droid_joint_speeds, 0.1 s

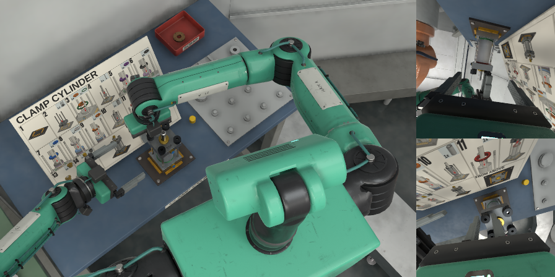R joints 70 13 -85 99 -109 94 81, 501 47 150, 0 0 -100, 6 -100 0, 27. L joints 44 64 -84 114 -5 21 55, 464 134 137, 26 -94 -21, 96 26 0, 110. Torso joints 763. Base. Camera -90 230 1436, 36 -22 -91, -46 -89 4

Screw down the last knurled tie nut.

[0.13, 0.00, -0.15, 0.00, 0.11, -0.12, -1.64, 0.75, 0.00, 0.00, 0.00, 0.00, 0.00, 0.00, 0.00, 0.00, 0.000, 0.000, 0.000, 0.00]
